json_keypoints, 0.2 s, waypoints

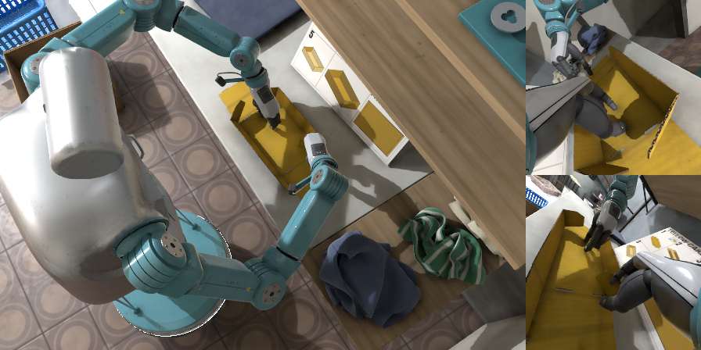R 536 -114 845, 12 23 -97, 44 86 25, 17, tips 15 24 125, 15 69 125, 6 44 74. L 499 46 816, 0 0 -100, -4 100 0, 17, tips 16 -23 124, 15 -68 125, 6 -43 74. Base. Camera 173 -546 2155, 16 32 -93, 83 -55 -5
{"right": {"points": [521.7, -141.2, 960.6, 527.4, -130.1, 839.8, 544.0, -98.1, 849.3], "thumb": [15.2, 23.8, 124.6], "index": [15.4, 68.6, 124.8], "middle": [6.2, 43.6, 74.3]}, "left": {"points": [498.8, 45.8, 936.2, 498.2, 64.7, 816.3, 499.8, 27.4, 816.2], "thumb": [15.7, -23.3, 124.1], "index": [15.4, -67.9, 124.7], "middle": [6.2, -43.3, 74.0]}, "base": [0.0, 0.0, 0.000]}

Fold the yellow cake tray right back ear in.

{"right": {"points": [527.2, -138.6, 965.6, 532.7, -127.5, 844.7, 549.4, -95.2, 854.3], "thumb": [14.8, 24.1, 124.6], "index": [14.4, 69.6, 125.8], "middle": [5.5, 43.6, 74.0]}, "left": {"points": [497.4, 46.2, 928.2, 496.7, 67.1, 808.3, 498.6, 25.8, 808.2], "thumb": [12.8, -23.3, 124.2], "index": [14.4, -76.9, 125.7], "middle": [6.1, -42.6, 73.3]}, "base": [0.0, 0.1, 0.000]}
